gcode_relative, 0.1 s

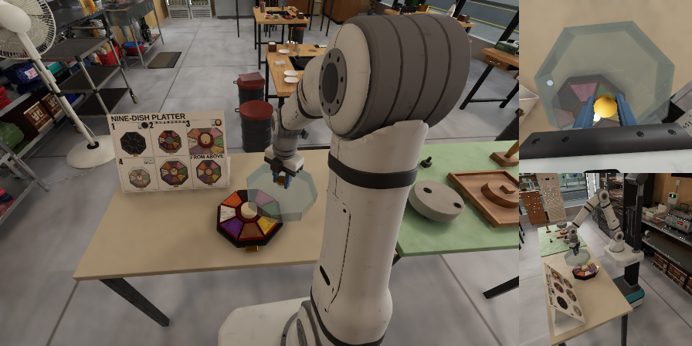R 488 -2 951, 0 0 -100, -74 -67 0, 33. Base. Camera 5 139 1486, 70 -10 -71, -14 -99 0

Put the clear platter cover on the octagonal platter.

G91 G1 X-3.2 Y15.2 Z-0.4 A0.0 B0.0 C0.0 S25.2
